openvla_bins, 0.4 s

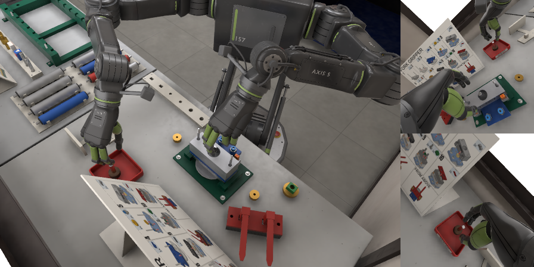R -225 50 773, 3 60 80, -41 73 -54, 30, tips 15 25 124, 24 69 125, 6 69 125, -10 41 61, -22 40 55. L 53 11 735, -2 58 82, 71 -57 42, 56, tips 15 -12 124, 24 -83 126, 6 -83 125, -10 -40 62, -22 -40 55. Base. Camera 757, 1 -58 -81

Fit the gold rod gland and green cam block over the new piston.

166 86 132 111 163 134 78 128 128 128 128 128 128 128 128 128 128 128 128 128 127 130 191 149 114 128 129 127 154 128 128 128 128 128 128 128 128 128 128 128 130 128 129 128 128 128 128
